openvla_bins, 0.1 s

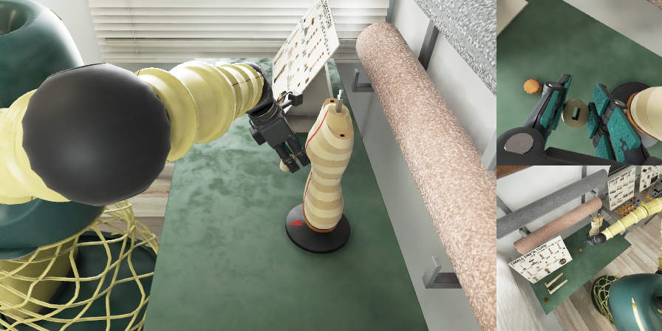R 107 -22 945, 48 57 66, 23 65 -73, 33. Base. Camera 698, 1 -75 -66

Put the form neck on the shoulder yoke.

127 117 119 127 139 138 42 128 128 128
